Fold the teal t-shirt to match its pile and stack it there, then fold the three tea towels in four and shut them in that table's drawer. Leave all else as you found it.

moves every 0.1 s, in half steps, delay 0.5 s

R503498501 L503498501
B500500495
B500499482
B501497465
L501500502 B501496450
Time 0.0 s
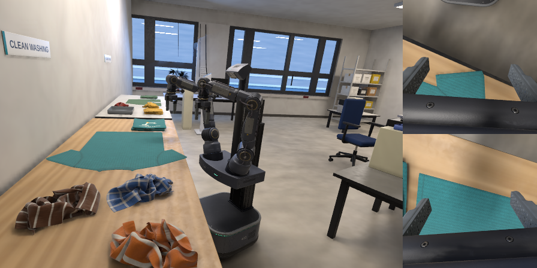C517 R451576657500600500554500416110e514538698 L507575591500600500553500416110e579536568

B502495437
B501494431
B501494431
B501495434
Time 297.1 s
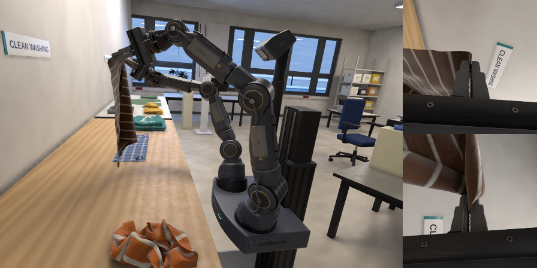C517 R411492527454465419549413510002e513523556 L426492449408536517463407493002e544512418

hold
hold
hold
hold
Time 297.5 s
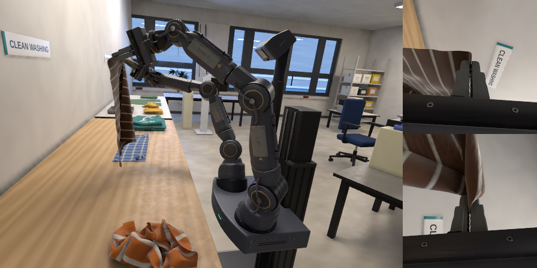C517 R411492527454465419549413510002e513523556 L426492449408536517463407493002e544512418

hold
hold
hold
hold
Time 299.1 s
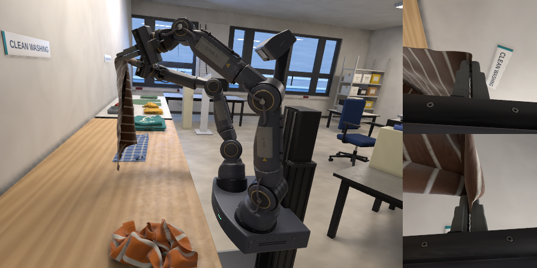C517 R418492519451483414523403506002e522519553 L434492442409537517461408492002e551511412

R538496471506494465500 L537498472501500497500
R538498471505492466500 L535500473500500496500
R538500471502490466500 L537500472500500496500
R539500472502490466500 L539500472501500494500
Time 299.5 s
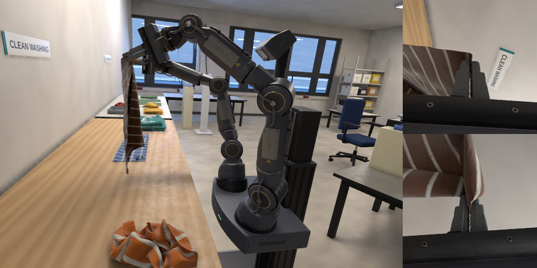C517 R424492514452499412501400501002e525517552 L440492437410540517458409492002e555511408

R539500472502490466500 L541498471
R539498472502490466500 L539500472502500496500
R540498470499490465500 L541500471501500494500
R538498471499490465500 L539500472
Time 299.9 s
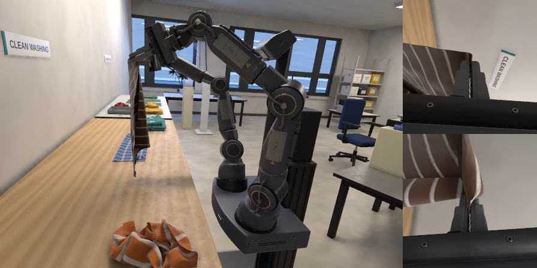C517 R433492507459515410473404496002e527516550 L448492430411542517456411492002e562512403

R539500472499490465500 L541498471500498496500
R537500476502490466500 L539500475500498496500
R538500478502490466500 L538500478501500494500
R538500481500490467500 L538502481501500494500
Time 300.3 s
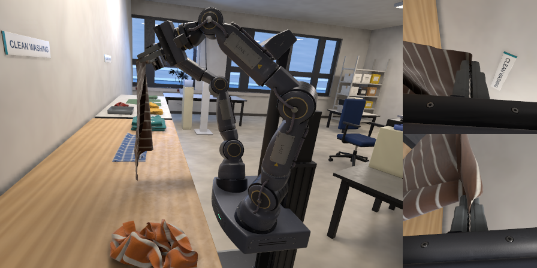C517 R440492502470524408451413493002e525516549 L456492425412545518453412491002e568513399

R537498484500490467500 L538502481501500494500
R535498487499492465500 L535500485
R532500491499494465500 L531500490501500497500
R532500491497496466500 L531500492500500496500
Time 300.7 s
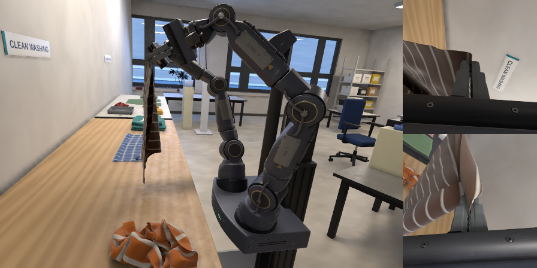C517 R448492496484531406431428488002e523516547 L463492420414547518451414490002e573514395

R532500491496498464500 L532500491
R532500491497498466500 L530498491501500497500
R533502493499498465500 L531498492501500497500
R532502494499498465500 L530498495501500497500
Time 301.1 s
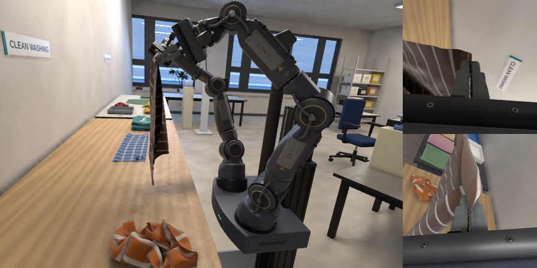C517 R454492493497533406417447484002e521517546 L470493417415550518448415490002e576516392

R530500495496498464500 L532500494501500497500
R528498496496498464500 L532500494501500497500
R529498498498498463500 L530500495500500496500
R529498501498498463500 L528500496e504508488
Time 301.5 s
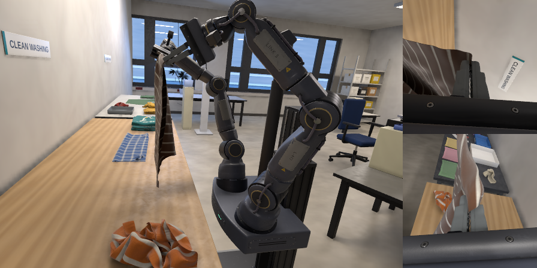C517 R461493491506532405406469483002e523516547 L476493415416552518446416489002e579517390

R529498501496498464500 L527500494501498497500e505508485
R526498500497498466500 L528500496501498497500
R525498503497498466500 L528498499501500497500
R525500503499500465500 L528498499501500497500
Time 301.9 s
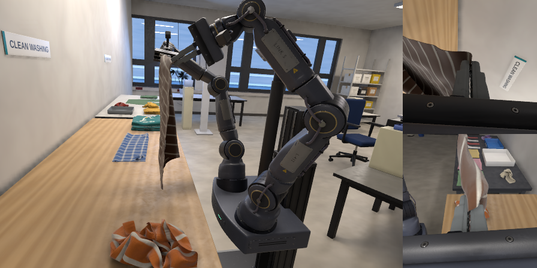C517 R465493490514528405402491483002e524516547 L481493414417553519445417489002e581518388

R524502504501502464500 L526498500
R525500505501504464500 L526498500501500497500
R523500507501504464500 L524498501
R523498507502504466500 L524498501
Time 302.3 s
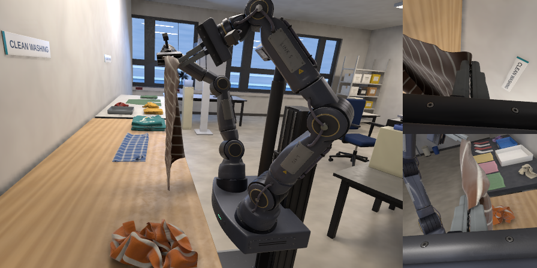C517 R471493490522522405403516481002e527515548 L486493414418555518443419489002e583520386

R522498505502504466500 L524498501499500498500
R522498505501504464500 L525500503
R520500506501504464500 L525500503501498497500
R521498508501504464500 L524500501
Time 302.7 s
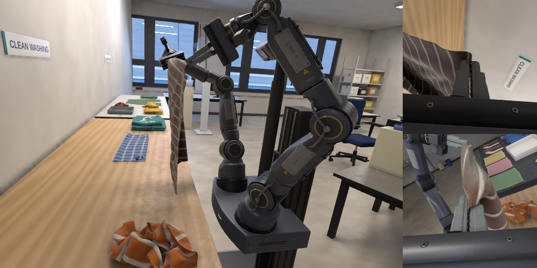C517 R476493490526516405410540483002e532515550 L491493414419556519442420488002e584521385

R521498508500504467500 L522500500
R516498506500504474500 L517500501499500498500
R510500505501502483500 L513500501
R503498505501502490500
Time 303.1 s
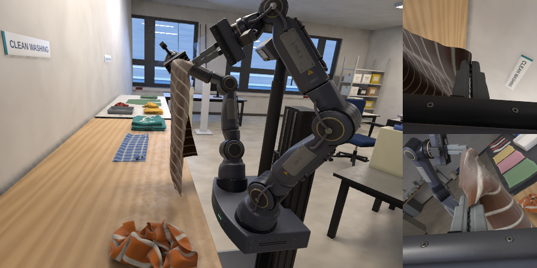C517 R480493491527511404423562485002e537514551 L496493415420556519441420489002e585522383

R500498504
L503498498500500500500
R499500503
hold
